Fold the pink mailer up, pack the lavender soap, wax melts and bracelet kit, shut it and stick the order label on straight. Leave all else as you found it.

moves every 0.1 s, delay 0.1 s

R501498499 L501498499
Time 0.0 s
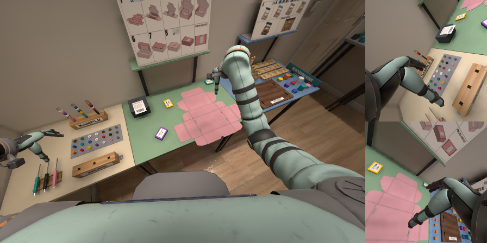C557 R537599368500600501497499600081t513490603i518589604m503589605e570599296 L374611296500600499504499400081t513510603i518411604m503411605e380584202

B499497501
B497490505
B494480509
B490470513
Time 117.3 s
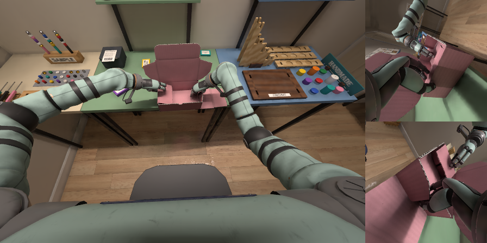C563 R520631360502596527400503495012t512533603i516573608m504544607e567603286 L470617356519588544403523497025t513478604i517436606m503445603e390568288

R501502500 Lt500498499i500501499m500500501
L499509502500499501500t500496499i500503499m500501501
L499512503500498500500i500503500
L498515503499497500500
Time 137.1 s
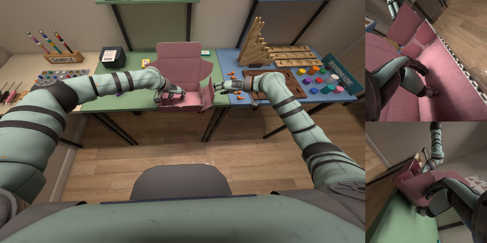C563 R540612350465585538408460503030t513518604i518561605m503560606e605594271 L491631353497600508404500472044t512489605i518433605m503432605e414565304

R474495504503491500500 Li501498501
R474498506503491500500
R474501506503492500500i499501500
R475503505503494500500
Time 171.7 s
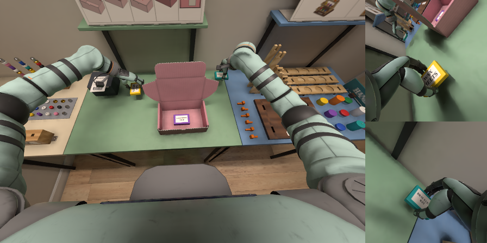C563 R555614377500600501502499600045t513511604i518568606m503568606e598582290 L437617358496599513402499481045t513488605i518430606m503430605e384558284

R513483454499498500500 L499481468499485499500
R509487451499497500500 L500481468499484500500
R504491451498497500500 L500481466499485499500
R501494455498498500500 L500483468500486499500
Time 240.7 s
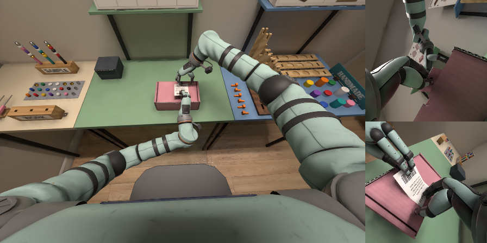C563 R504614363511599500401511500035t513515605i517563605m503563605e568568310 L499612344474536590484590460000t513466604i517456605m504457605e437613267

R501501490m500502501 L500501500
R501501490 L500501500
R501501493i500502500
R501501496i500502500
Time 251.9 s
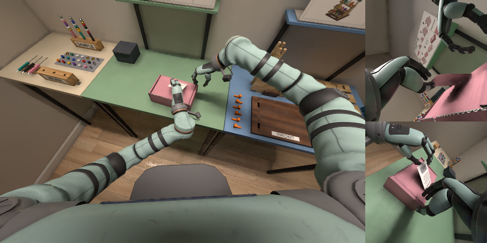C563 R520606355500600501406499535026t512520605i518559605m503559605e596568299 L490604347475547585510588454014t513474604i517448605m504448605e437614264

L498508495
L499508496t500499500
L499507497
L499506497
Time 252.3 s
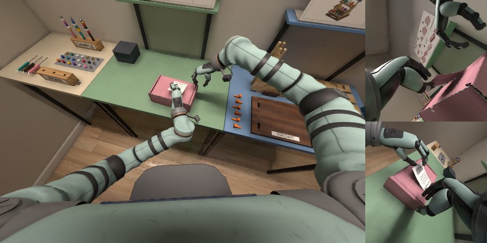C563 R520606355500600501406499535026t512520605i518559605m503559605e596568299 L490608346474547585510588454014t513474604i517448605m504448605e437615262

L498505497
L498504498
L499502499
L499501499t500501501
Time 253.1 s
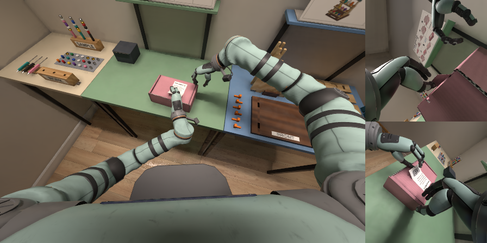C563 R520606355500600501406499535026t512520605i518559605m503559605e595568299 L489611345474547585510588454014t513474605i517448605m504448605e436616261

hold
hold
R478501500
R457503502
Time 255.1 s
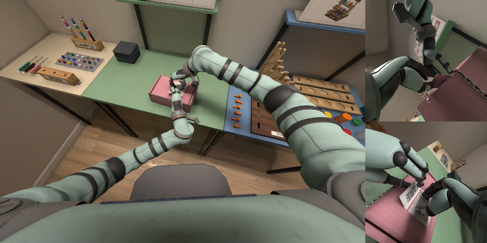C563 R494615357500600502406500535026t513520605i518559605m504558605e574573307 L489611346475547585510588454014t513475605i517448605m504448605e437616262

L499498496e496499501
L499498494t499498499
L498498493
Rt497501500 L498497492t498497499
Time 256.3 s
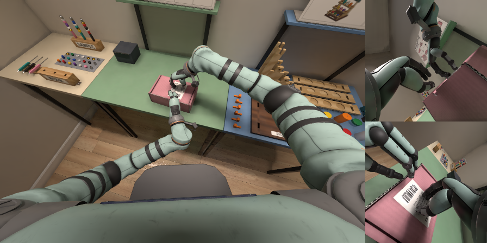C563 R494615357500600502406499535026t512520604i517558606m503559605e574574307 L487611340475547585510588454013t512473604i517448605m504448605e434617259

hold
Ri500502500
Ri501502500
Rt500500501 L501499500
R501505499
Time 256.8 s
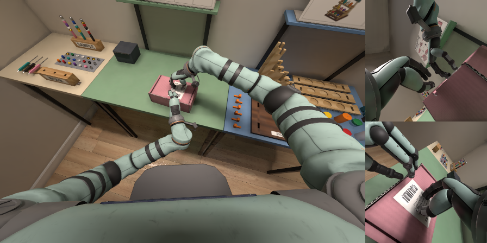C563 R494615357499600502406499535026t512520604i518559605m504559605e574574307 L487611340475547585510588454013t513473604i517448605m504448605e434617259

Rt500500501i500502501
hold
Rt501499500
R501504499i500501500 L495493498
R501502498m500501501 L488482495500501500500
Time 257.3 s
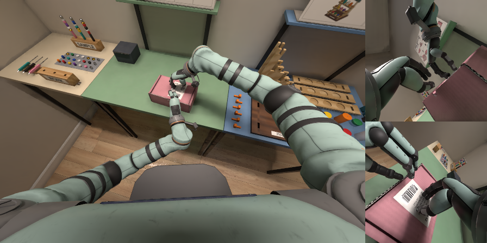C563 R494615357500600502406499535026t512521604i518559606m504559605e574574307 L487611340475547585510588454013t513473604i517448605m504448605e433617258

R501498498t501499501 L477476497498504500500
R501495500t501499501 L466475503494508499500e457491504
R504493508i500499500 L458474508492511499500e446484507
R507494517m500499500 L455474510491513498500e441477506
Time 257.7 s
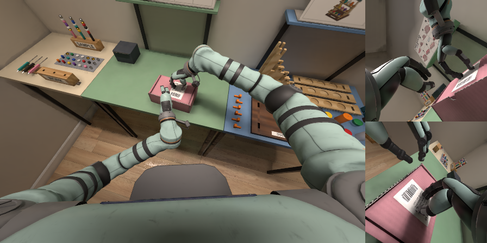C563 R495614358500600502406499535028t513520605i518560606m504560606e575572307 L473600340485554583505584446013t513473604i517448605m504448605e416613259

R507498517m500499499 L454476511490514498500e438468504
R505502511t500500499m500499499 L452476512490514498500e435457502
R502504504 L453476512490514499500e436446499
R501504501 L454476512490515499500e440436496
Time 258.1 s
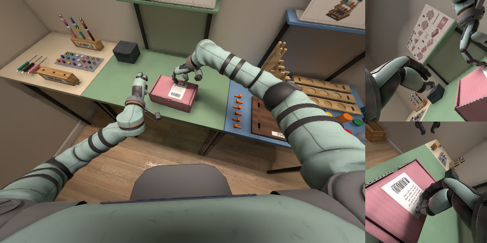C563 R497614364500600501406499535027t513520605i518559606m504559605e573572307 L456591345502565576495576435013t513473604i517448605m504448605e388595260

R501503500 L465481509493511498500e457445495
R501504501 L484491504e482473498
R501505501 L497497502499501500500e497494501
hold
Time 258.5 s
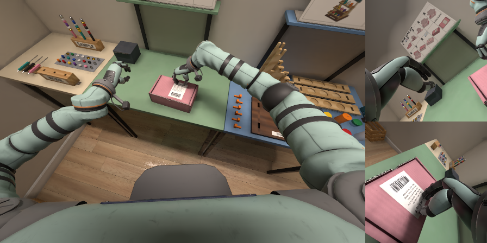C563 R497615365500600502406499535027t513519604i518558605m504558605e572572308 L444586349512571570488571430013t513473604i517448605m504448605e376580259

Rt500501500i499501500
Rt499502501
R501503499i499502500
R501500498m500501501
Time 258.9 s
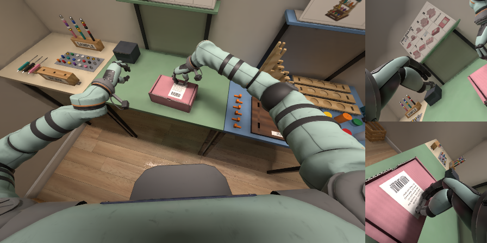C563 R497615365500600502406499535027t513519604i517558605m504558605e572572308 L444586349512571569488570430013t513473604i517448605m504448605e376580259

R500497496t500502500i500501500
R498494493
R495492486i501499500
R492493477t500499499
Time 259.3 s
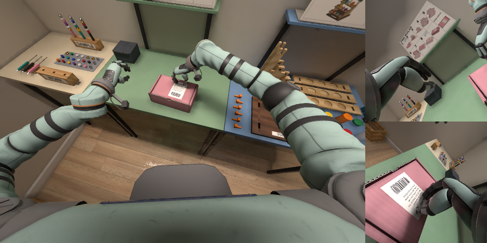C563 R496613361500600502406500535026t512521605i517559605m503559606e574571307 L444586348512571569488570430013t513473604i517448605m504448605e376580258

R491497471
R491500470t500499500m500500499
R492502476
R495504486
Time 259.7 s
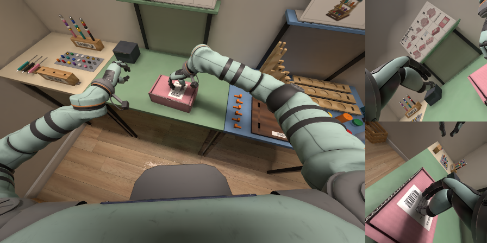C563 R491613350500600502406499535026t512520604i518559605m503559605e577573306 L444586348512571569488570430013t513473604i517448605m504448605e376580258

R498505493
R500504498
R502503500
R503503500
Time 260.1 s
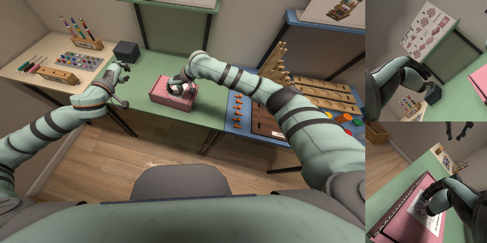C563 R491615349500600502406499535026t512520605i518559605m503559605e577574305 L444586348512571569488570430013t513473604i517448605m504448605e376580258

R503504500
Rt500499500
hold
Rt500498500i499500500
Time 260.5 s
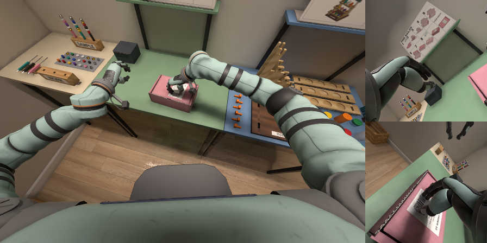C563 R491615349500600502406499535025t513521604i518559605m503559605e577575306 L444586349512571569488570430013t513473604i517448605m504448605e376580259

hold
Rm500500501
Rt500498501
hold
Rm500500501
Rt500497501
hold
R502504500i501500500 L502498499
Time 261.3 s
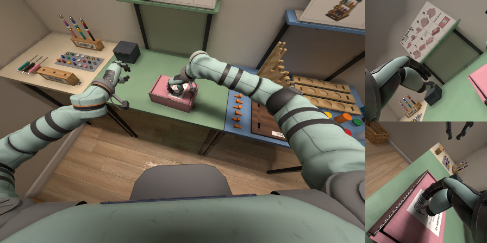C563 R491615349500600502406499535025t513521605i517559605m504559605e577575306 L444586349512571569488570430013t513473604i517448605m504448605e377580259

hold
Rt500497500
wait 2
R502504498t500497500
hold
R501504496
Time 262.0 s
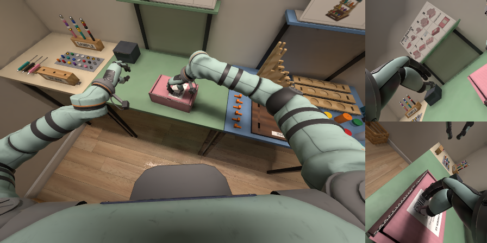C563 R491615349500600502406499535026t512520604i518559605m503558605e577575305 L445586349512571569488570430013t513473604i517448605m504448605e377580259

R501504495t500497501i499500500m500501501
Rt501497501
hold
Rm500502501
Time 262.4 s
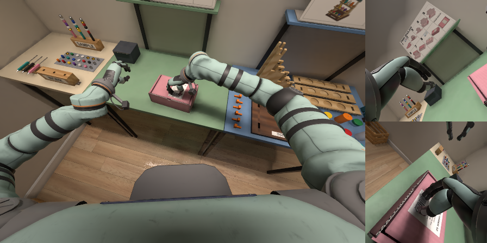C563 R491615348500600502406499535026t511520604i517559605m503558605e577575305 L445586348512571569488570430013t513473604i517448605m504448605e376580258

Rt503497501
hold
R501500497t504496501i501500501
R502496497i501500500
R505485497
R511475496t499501500
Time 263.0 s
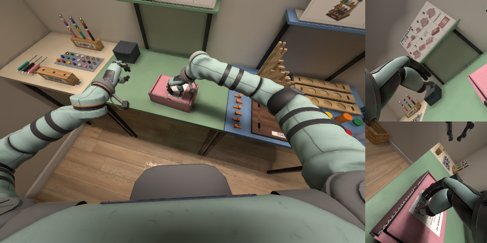C563 R492613347500600502406500535030t515517605i518559605m503560606e578573305 L445586348512571569488570430013t513473604i517448605m504448605e376580258

R523474491t498503499m500499499
R534477487
R538478486
R539478486
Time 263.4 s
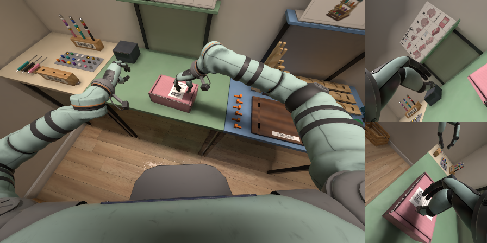C563 R504603343500600503406499535027t513520604i518559605m503559605e591567302 L445586348512571569488570430013t513473604i517448605m504448605e376580258

R540479487
R540480487
R541480487
R542481488
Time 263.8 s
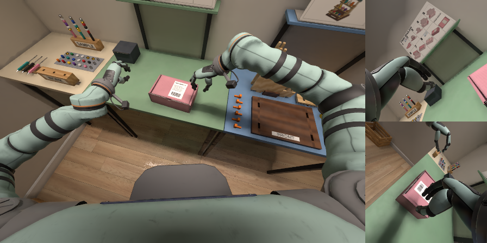C563 R522594337500600503406499535026t513520604i518559605m503559605e607560294 L445586348512571569488570430013t513473604i517448605m504448605e376580258

R541481488
R536482489
R522488493
hold
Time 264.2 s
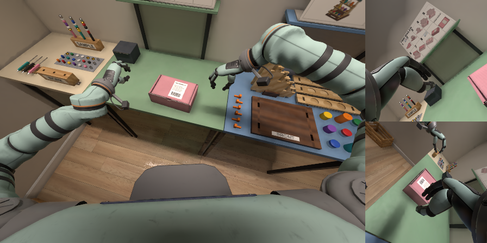C563 R536587333500600502406499535026t513520604i518559605m503559605e617553284 L444585349512571569487570430013t513473604i517448605m504448605e376580259

hold
R500499500
R500498499t500497500i500504500m500504500 Lt500504500i500497500m499497500
R500495496t500491500i500509500m500509500 L498496497t500509500i500491500m499491500
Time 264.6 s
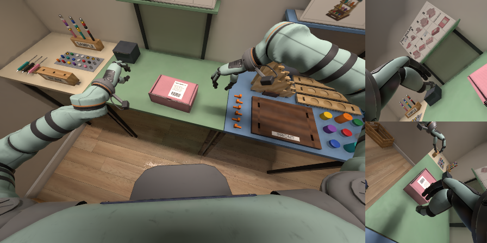C563 R536587333500600502406499535030t513518604i518561605m503561605e617553284 L444586348512571569488570430016t513475604i517446605m504446605e376580258

R500492494t500486500i500514500m500514500 L495493496t500514500i500486500m500486500
R500491493t500482500i500517500m500517500 L494491495t500517500i500483500m500483500
R500491492t500485500i500514500m500514500 L494491495t500519500i500482500m500482500
R500492492 L494491496t500517500i500485500m500484500
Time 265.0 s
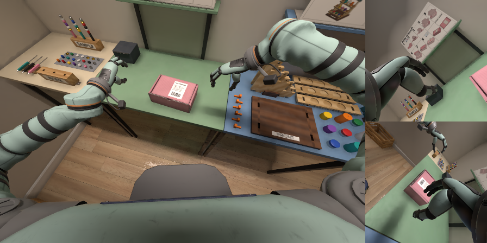C563 R536584331500600502406499535063t512502605i518577605m503577605e618551283 L442583347512571569488570430050t512491605i517429605m503429606e374577257

R501492492 L493492496t500511500
R501491491 L494492496
R500491492 L495492496
R500494495 L497495497
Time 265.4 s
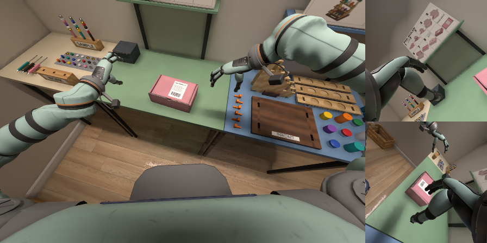C563 R536581327500600502406499535070t512498604i518580605m503581605e619548282 L439580346512571569487570430070t512502605i517420605m503419606e372574255

hold
hold
hold
hold
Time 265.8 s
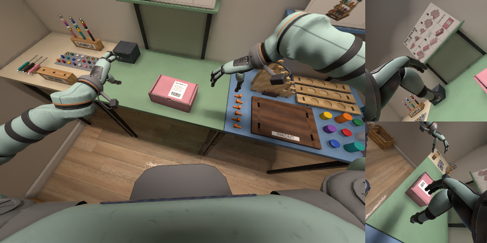C563 R536581327500600502406500535070t512498604i518581605m503581605e619548282 L439580346512571569488570430070t512502605i517420605m503419605e371573254

L499498498
L498498498
hold
hold
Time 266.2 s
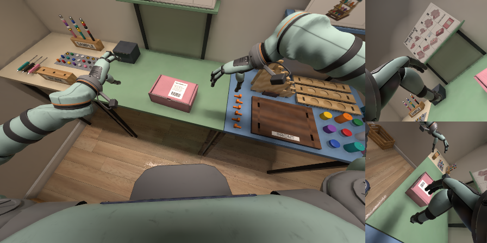C563 R536581327500600502406499535070t512498604i518581605m503581605e619548282 L439579345512571569488570430070t512502605i517420605m503419605e371573254

hold
hold
hold
hold
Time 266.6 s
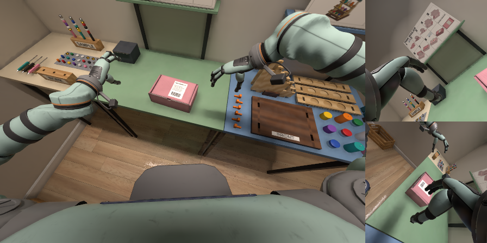C563 R536581327500600502406499535070t512498604i518581605m503581605e619548282 L439579345512571569488570430070t512502605i517420605m503419605e371573254

hold
hold
hold
hold
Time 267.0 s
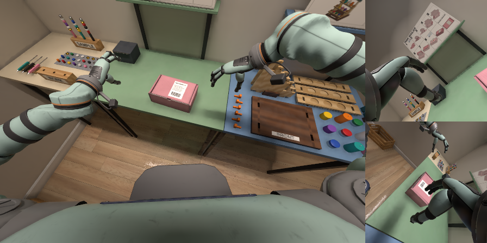C563 R536581327500600502406499535070t512498604i518581605m503581605e619548282 L439579345512571569488570430070t512502605i517420605m503419605e371573254

done
